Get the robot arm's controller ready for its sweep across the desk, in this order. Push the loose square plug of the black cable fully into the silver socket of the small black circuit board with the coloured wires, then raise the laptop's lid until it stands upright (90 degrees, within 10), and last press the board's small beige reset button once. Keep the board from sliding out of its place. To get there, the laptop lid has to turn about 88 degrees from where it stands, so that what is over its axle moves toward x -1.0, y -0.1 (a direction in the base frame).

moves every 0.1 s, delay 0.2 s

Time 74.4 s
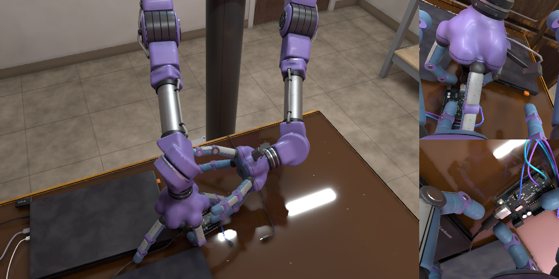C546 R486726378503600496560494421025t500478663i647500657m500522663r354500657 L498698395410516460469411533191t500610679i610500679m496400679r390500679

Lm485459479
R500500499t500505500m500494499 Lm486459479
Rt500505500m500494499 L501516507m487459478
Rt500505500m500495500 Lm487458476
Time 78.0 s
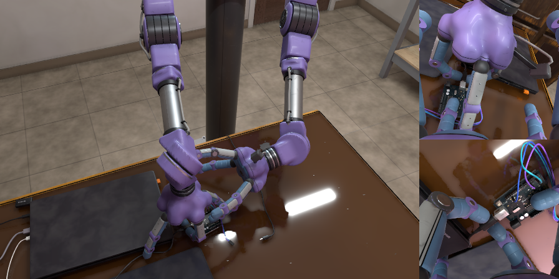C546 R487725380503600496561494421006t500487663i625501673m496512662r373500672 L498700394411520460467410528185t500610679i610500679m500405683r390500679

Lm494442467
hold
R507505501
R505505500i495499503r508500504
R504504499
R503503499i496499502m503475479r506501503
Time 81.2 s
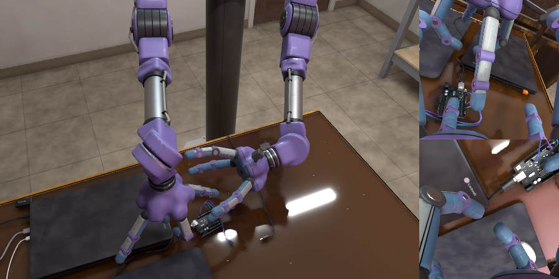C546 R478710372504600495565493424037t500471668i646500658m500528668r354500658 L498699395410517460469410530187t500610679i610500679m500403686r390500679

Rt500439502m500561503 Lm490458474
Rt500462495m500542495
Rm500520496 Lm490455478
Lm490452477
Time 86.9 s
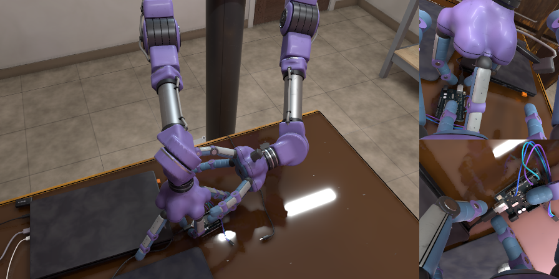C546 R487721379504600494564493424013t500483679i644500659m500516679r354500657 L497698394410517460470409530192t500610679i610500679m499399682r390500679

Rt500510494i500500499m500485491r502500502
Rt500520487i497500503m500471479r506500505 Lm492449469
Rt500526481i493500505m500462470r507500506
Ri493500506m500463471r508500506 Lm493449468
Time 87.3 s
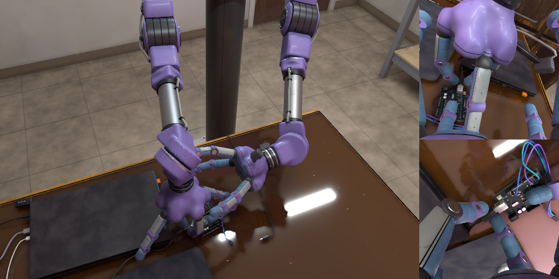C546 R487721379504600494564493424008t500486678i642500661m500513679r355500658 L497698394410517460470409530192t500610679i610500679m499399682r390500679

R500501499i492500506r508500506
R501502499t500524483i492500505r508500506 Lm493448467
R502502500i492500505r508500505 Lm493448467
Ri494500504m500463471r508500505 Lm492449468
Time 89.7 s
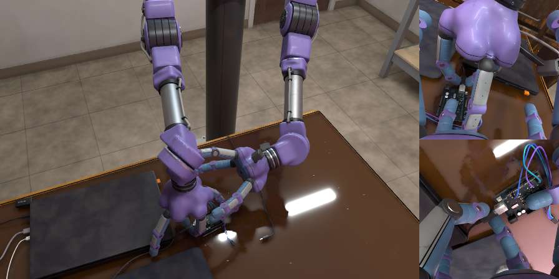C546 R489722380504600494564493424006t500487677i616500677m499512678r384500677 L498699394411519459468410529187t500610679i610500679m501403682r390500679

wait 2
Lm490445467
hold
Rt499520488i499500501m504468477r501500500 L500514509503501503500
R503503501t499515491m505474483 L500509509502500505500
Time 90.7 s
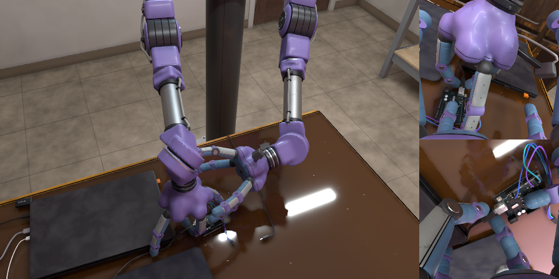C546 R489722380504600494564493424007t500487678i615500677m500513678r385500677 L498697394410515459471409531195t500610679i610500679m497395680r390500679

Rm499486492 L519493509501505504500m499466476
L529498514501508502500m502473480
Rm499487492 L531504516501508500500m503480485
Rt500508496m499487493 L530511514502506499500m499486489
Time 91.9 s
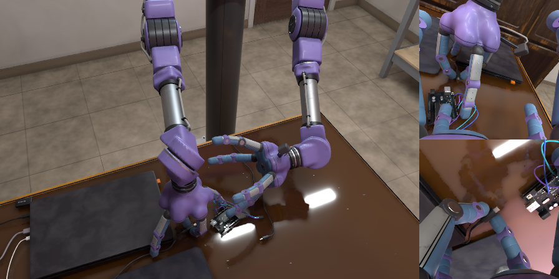C546 R489722380504600495564493424007t500486678i616500677m501513679r384500677 L511697402406505466482409537195t500610679i610500679m504390679r390500679

L493509501504498502500m490483491
L494510503503498502500
L496511505m491482491
Lm491480490
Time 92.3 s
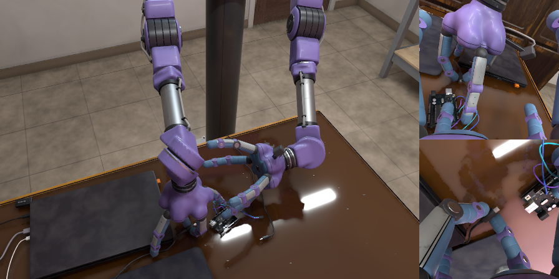C546 R489722380504600495564493424007t500487678i616500677m501513679r384500677 L508697400407506464480409536195t500610679i610500679m501392680r390500679

L499509506504500503500
Lm491477488
L499509507m491476488
L499508505503500503500m490475487
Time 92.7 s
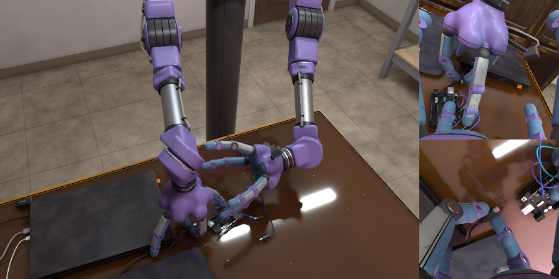C546 R489722380505600495564493424007t500487678i616500677m501513679r384500677 L508698399408507462479409536195t500610679i610500679m501395681r390500679

L500505503502500502500m490474487
L500503502502500501500m490473486
L500501501502500501500
L501500501502500501500m495476487
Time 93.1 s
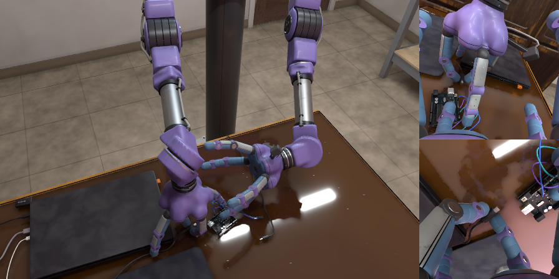C546 R489722380504600495564493424007t500487678i616500677m501514679r384500677 L507697399408507462478410537195t500610679i610500679m499394680r390500679

L502499501502500501500
L502497502m497482490
L502492501m498485492
L501489501m498489494
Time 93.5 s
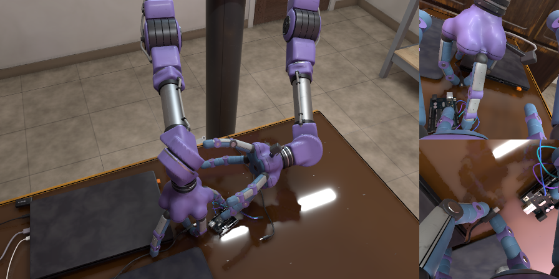C546 R489722380504600495564493424007t500487678i616500677m501514679r384500677 L507695399408507462478410537195t500610679i610500679m495383675r390500679

L501487500m499495497
L500489500m504507504
Lm506516508
Lm506516508
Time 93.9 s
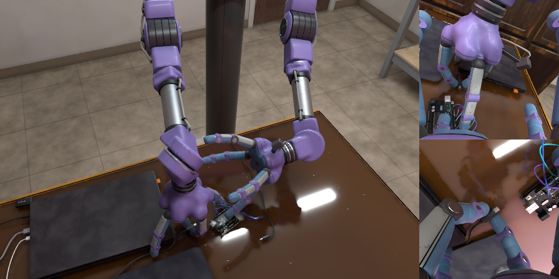C546 R489722380504600495564493424007t500487678i616500677m501514679r384500677 L508690399408507462478409536195t500610679i610500679m493372669r390500679

Lm503511505
hold
R501501500t500511494i502500499m499482490r498500499 L503499500500502501500m501503501
R503499501t500515491m499477486r499500499 L511497499502505503500
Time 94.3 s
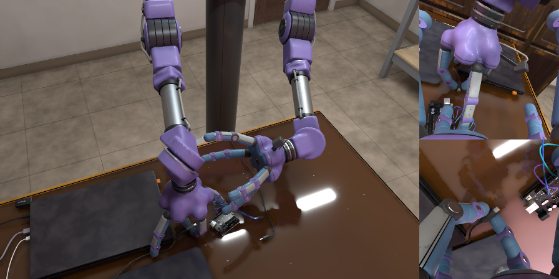C546 R489722380504600495564493424007t500487678i616500677m501514679r384500677 L508689399408507462479409536195t500610679i610500679m499388678r390500679

R506498502500499499500i501500499m499477485 L518495499502507504500
R507497503i499500500m500477485r501500500 L523496503501506503500
R507497502499499499500 L523501508501505501500
R508498500499497499500 L522507512501505500500
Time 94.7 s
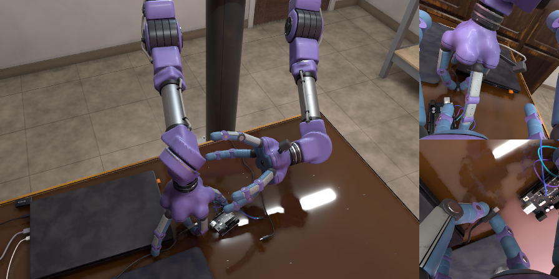C546 R490722381505600495565493424007t500487678i617500677m500513678r384500677 L511688399405504468484408535195t500610679i610500679m500390678r390500679

R508499498500496498500 L519509513
R508499496500495498500 L513513511
R507500497499496499500 L507515509500500500500
R507500496499496499500 L502515504500498500500
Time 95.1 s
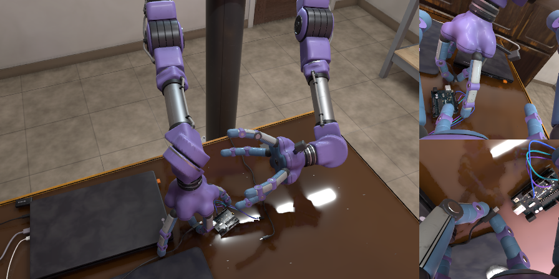C546 R493721381507600494567491427007t500487678i616500677m501513678r384500677 L521690403404503473487407535195t500610679i610500679m500390678r390500679

R506501496 L499514502500497500500
R506501495500498499500 L496511500500496500500
R506502495500498500500 L495508497500496500500
R505501495500498500500 L494505497500497500500
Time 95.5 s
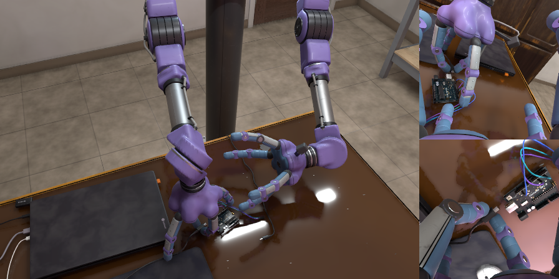C546 R496721379509599494571490430007t500487678i616500677m501513678r384500677 L522696406404503471486407535195t500610679i610500679m500390678r390500679

R505501496500498500500 L494502495500498500500
L494501496500498500500
R501500499 L496500497
hold
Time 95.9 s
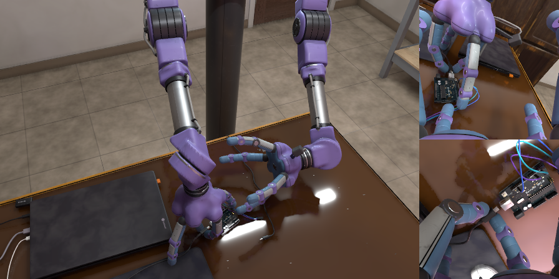C546 R499722377509599495573490433007t500487678i616500677m501513678r384500677 L520699404406503467485407534195t500610679i610500679m500390678r390500679

L500500499
hold
hold
hold
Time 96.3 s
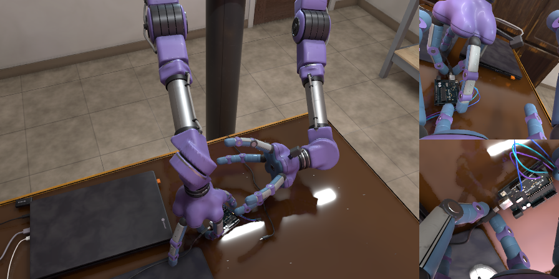C546 R499722377509599495573490433007t500487678i616500677m501513678r384500677 L519699404406503466485407534195t500610679i610500679m500390678r390500679

hold
R500499501
hold
R500500501
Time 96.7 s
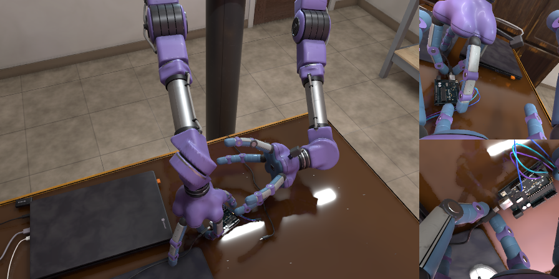C546 R499722377509599495573490433007t500487678i616500677m501513678r384500677 L519699404406503466485407534195t500610679i610500679m500390678r390500679

R500499500
hold
hold
R501500501
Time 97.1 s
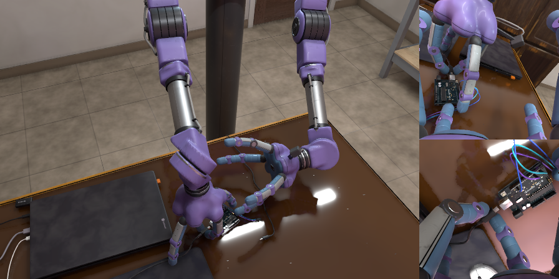C546 R499722377509599495573490433007t500487678i616500677m501513678r384500677 L519699404406503466485407534195t500610679i610500679m500390678r390500679

R502500501 L499500500500499500500
R502500502 L499500499
R502500501 L498500499
R502501502 L499499498
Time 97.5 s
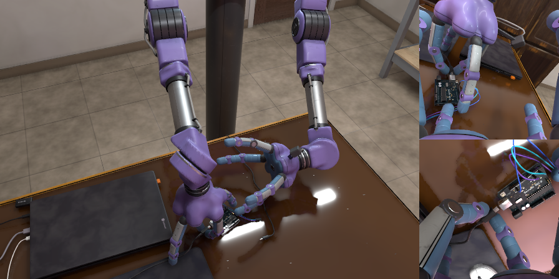C546 R499722378509599495573490433007t500487678i616500677m501513678r384500677 L519699404406503466484407534195t500610679i610500679m500390678r390500679

R502500502 L499500499
R502500502 L499500499500499500500
hold
L497500500m500500501
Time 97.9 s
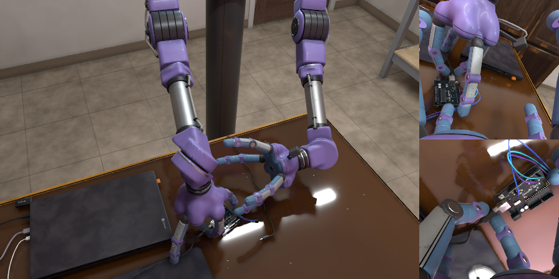C546 R500722378509599494573490433007t500486678i616500677m501513678r384500677 L518699403406503465484407534195t500610679i610500679m500390678r390500679

R500500500 L496499500
R497500500 L494499500
R495500500501501501500 L492499500500501500500m499499500
R493500500 L490499500
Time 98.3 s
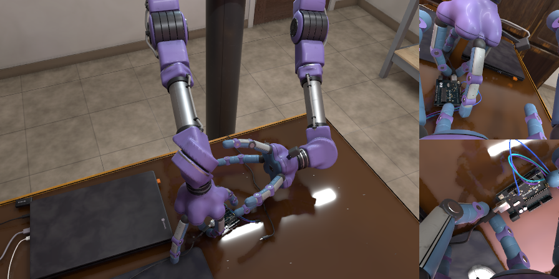C546 R500722378509599495573490433006t500486678i616500677m500512678r384500677 L518699403407504464483407534195t500610679i610500679m501390679r390500679

R492499499501502501500 L489499500
R490501500 L487499500500500501500
R490500498501502500500 L486499499
R489501500502502501500 L486500500500500500500m498500500
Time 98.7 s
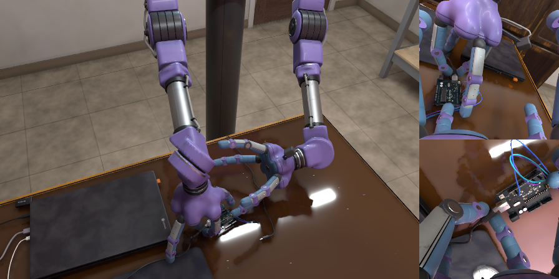C546 R496722378507600496572492431006t500486678i616500677m501512678r384500677 L514699402407505464482408534195t500610679i610500679m501390679r390500679

R489500499502502501500 L486499499
R488500500 L486500500m498500499
R488500500501502501500 L486499499
R490500499 L488499500501500500500
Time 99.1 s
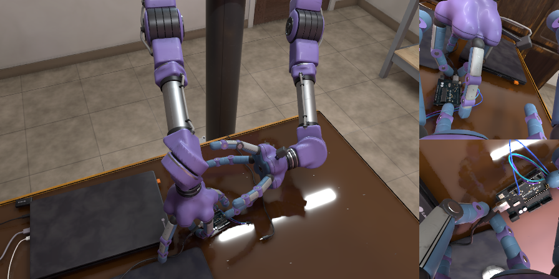C546 R491722378506600498571494429006t500486678i616500677m501512678r384500677 L510699401407506463480408533195t500610679i610500679m500390679r390500679

R492500499501501501500 L490499500
R493500500501501501500 L491500501
R494499500 L493500499
R496499501 L495500500
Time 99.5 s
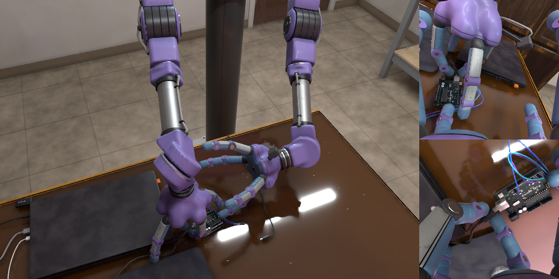C546 R488722378505600499569495428006t500486678i616500677m501512678r384500677 L505699401407507463480408533195t500610679i610500679m500391678r390500679

R497500501 Lm499499500
hold
R500500500501500500500 L499499501
hold
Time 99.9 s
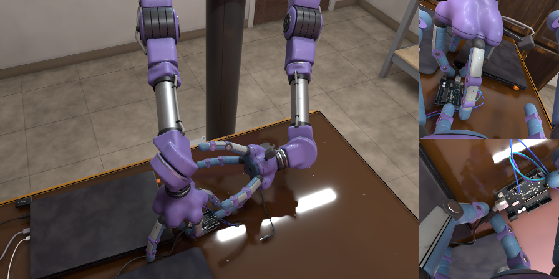C546 R486722378505600499569496428006t500486678i616500677m502512678r384500677 L504699400407507463480408533195t500610679i610500679m500391679r390500679

Lm500499500
hold
Rm497477486 L499500501
Rt500523484i501500500m497467475r499500500
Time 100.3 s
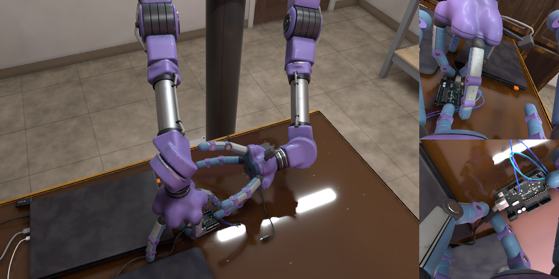C546 R485722378505600500569497428006t500486678i616500677m502512678r384500677 L503699400407507463480408533195t500610679i610500679m500390679r390500679

R501501500t500526482m497464472 L499499502
R501501500499500500500m497463471 L499499503500501501500
R502501500i499500500r501500500 L499500504500502501500m500498500
R502501501499500500500 L499499503
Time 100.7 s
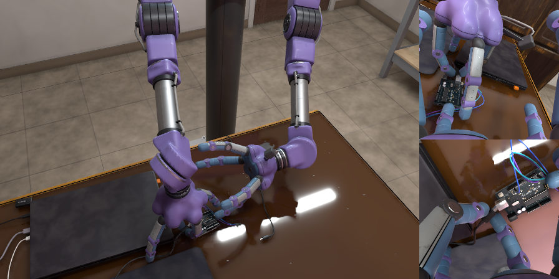C546 R485722378505600500569497428006t500487678i617500677m502512678r383500677 L503699400407508463480408532195t500610679i610500679m500391679r390500679

R502500500499500499500 L499499504500502501500m498499500
R502501501499500499500 L498500505
hold
L499499504500502501500m497500499
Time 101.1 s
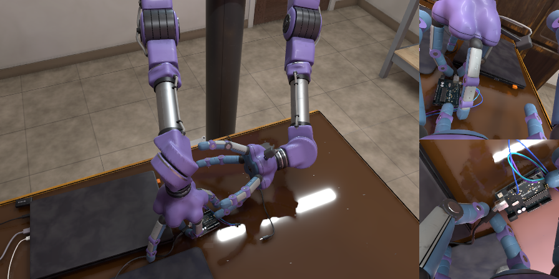C546 R486722378505600498569495428005t500487678i615500677m502512678r384500677 L503699401407508465480408533195t500610679i610500679m502390679r390500679

L501499504m496499499
R501501500500501500500 L503499502
R501500500500502500500 L503499500
R500500500500503500500 L502499498500499501500
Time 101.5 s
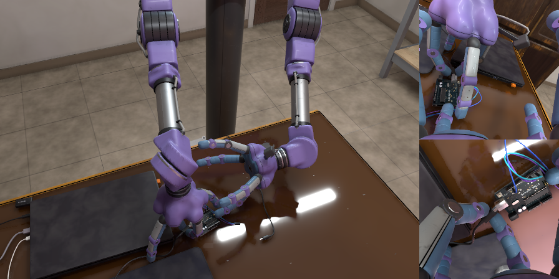C546 R486722378505600498569495428005t500487678i616500677m502512678r384500677 L504699402406508466480408534195t500610679i610500679m500391679r390500679

R499500501500503500500 L502500497
R499500501 L501500498501499500500
R499501500500501500500 L500500497501499500500
R499500500 L498500499500499500500m501499500
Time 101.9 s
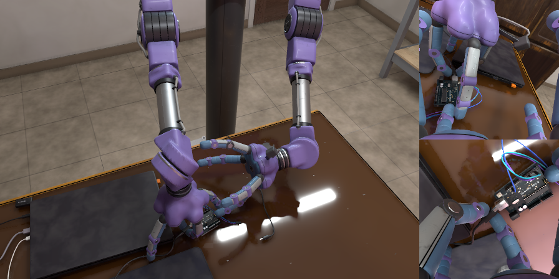C546 R486722378505600497566495425005t500487678i616500677m502512678r384500677 L504699401406507466481408533195t500610679i610500679m498391679r390500679

L498500499
R500500500
Lm501498499
hold
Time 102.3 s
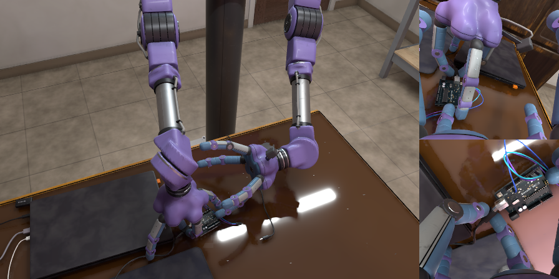C546 R486722378505600497566495425005t500487678i616500677m502512678r384500677 L504699400407508464480408533195t500610679i610500679m499391679r390500679

Lm502498499
hold
L501499500
L503499499500499501500
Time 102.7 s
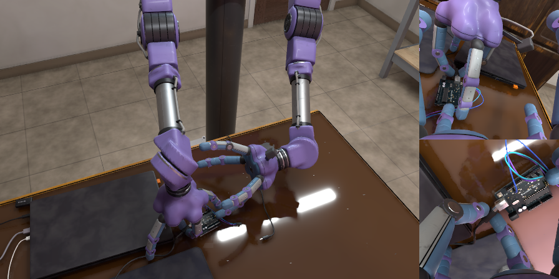C546 R486722378505600497566495425005t500487678i616500677m502512678r384500677 L504699400407508464480408532195t500610679i610500679m500390679r390500679

Rt501525482m496463471 L504499496500498501500
L504499493500497500500
L503499492499496500500m499500500
R500500500 L501501495
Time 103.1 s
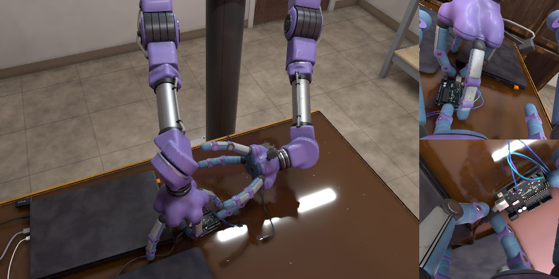C546 R486722378505600497566495425005t500487678i616500677m502512678r384500677 L505699400407507463480407532195t500610679i610500679m501390679r390500679

R501500499 L500501498500498500500
R501500498500501500500 Lm500501500
R502500498 L500501501500500500500
R502501498499502499500 L501500500
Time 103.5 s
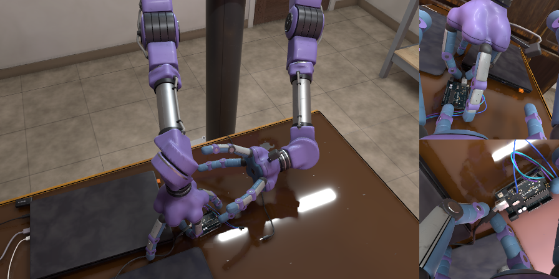C546 R486722378505600498566495425005t500487678i616500677m502512678r384500677 L506698397409507459479408532195t500610679i610500679m500389678r390500679

R503500498 L501500501
R502500499499502500500 L500501503500501500500
R503500498
R503500499500501500500 L501500500
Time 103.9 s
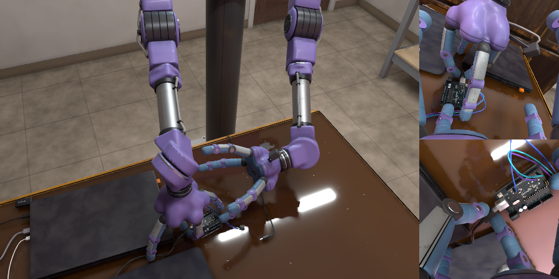C546 R487722377506600496564493423005t500487678i616500677m501512678r384500677 L506699398409507459479408532195t500610679i610500679m500390678r390500679

L500501501
R502500501 L500502501m499500501
R502500501 L499502501500499501500
hold
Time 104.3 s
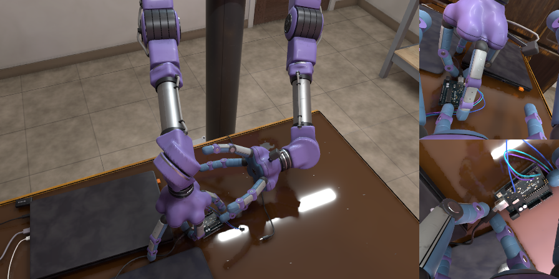C546 R488722377506600496563493422005t500487678i616500677m501512678r384500677 L507699398409507460478408532195t500610679i610500679m501391678r390500679

hold
L498500501500501501500m498496499
Lm498495498
hold
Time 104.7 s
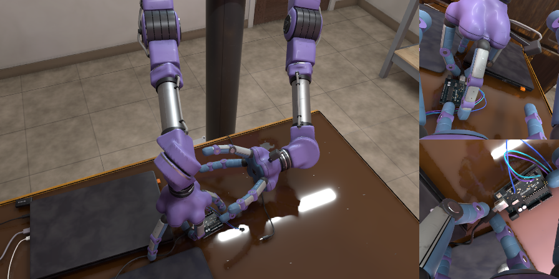C546 R488722377505600496563494422005t500487678i616500677m501512678r384500677 L507700397409508458478408532195t500610679i610500679m501393680r390500679

Lm498494497
L499498503
R501501500 L499496502500502502500m498493497
R500500500 L501495501
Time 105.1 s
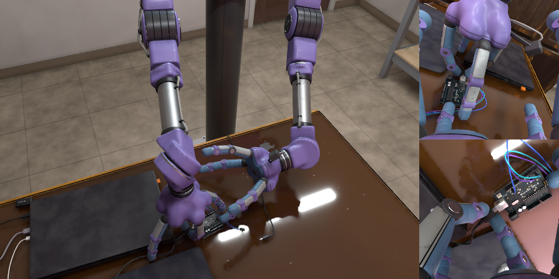C546 R488722377505600496563494422005t500487678i616500677m501512678r384500677 L507700397409508459477408532195t500610679i610500679m501393680r390500679

L502495500m497495498
L503497499500500500500
L503498495500498500500m499498499
L502500493500497500500m501502501
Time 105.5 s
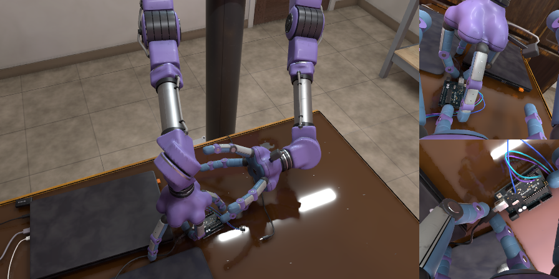C546 R488722377506600496563493423005t500487678i616500677m501512678r384500677 L507698397409507460479408532195t500610679i610500679m499387678r390500679

L499502495500497501500m502504502
L498502497500497500500
L498502498500498500500
L498501501m500502501
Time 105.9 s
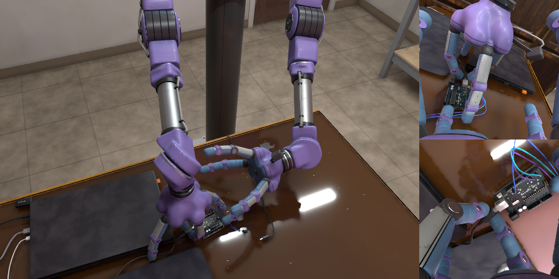C546 R488722377506600496563493422005t500487678i616500677m501512678r384500677 L508698395410507457478408531195t500610679i610500679m499388678r390500679

L499500502500501500500
R501500501 L498500505500502500500m500502500
L499499506500503501500m499502500
R501501502 L499500506500503501500
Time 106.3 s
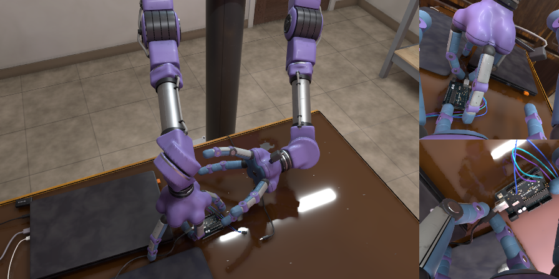C546 R488722377506600496563493423005t500487678i616500677m501512678r384500677 L507699395410508456477408531195t500610679i610500679m501389679r390500679

R501500502501500500500 L499499505500503501500
R501500502 L498500505500503501500m499502501
R501500501 L498500505m499503501
R501501502t501525483m498463470 L498500505500502500500
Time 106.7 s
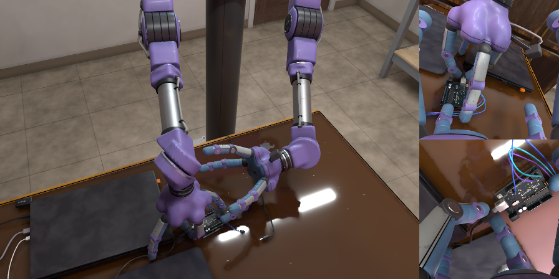C546 R488722378506600497563494422005t500487678i616500677m500512678r384500677 L507699397409507459478408532195t500610679i610500679m501389678r390500679

R502500501 L498501504m498503502
hold
R502500501500500500500 Lm498502501
L498499502500500502500m497501500
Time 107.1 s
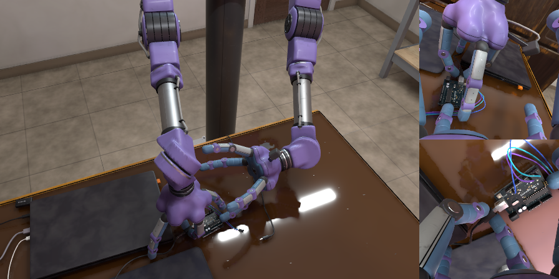C546 R488722378505600497563494422005t500487678i616500677m500512678r384500677 L507699398408508461478408532195t500610679i610500679m501391679r390500679

hold
Lm498500500
Lm497500500
L498499503
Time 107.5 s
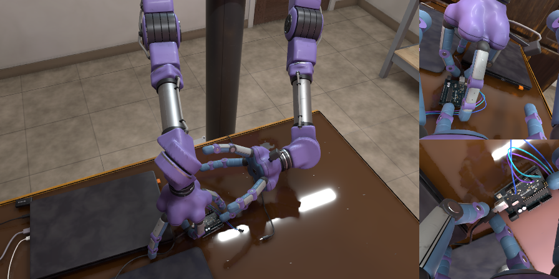C546 R488722378505600497563494423005t500487678i616500677m500512678r384500677 L507699398409508460478408532195t500610679i610500679m500391679r390500679

L498499503500502501500
R502500500500499500500 L498498504
R502500500500498500500 L498498504501502502500m497500500
R502500501500498500500 L498499506501502502500
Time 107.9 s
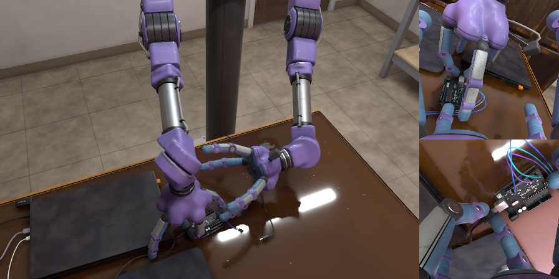C546 R488722378505600497563494423005t500487678i616500677m500512678r384500677 L507699398408508461478408532195t500610679i610500679m500391679r390500679

R502501500500497500500 L498499504500502502500
R502500501 L498500505500502501500
R503500501500498499500 L498499505500503501500m498501501
Rm499463470 L497499505
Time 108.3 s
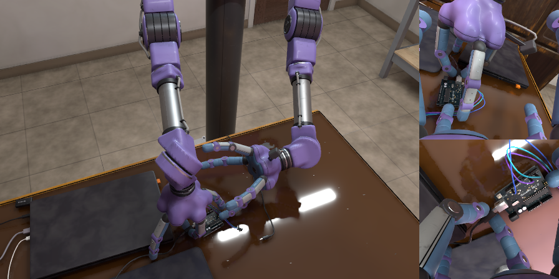C546 R488722378505600497566494425005t500487678i616500677m500512678r384500677 L506699400408508463479408533195t500610679i610500679m500390679r390500679

R503501501 L498500504m498501501
hold
hold
hold
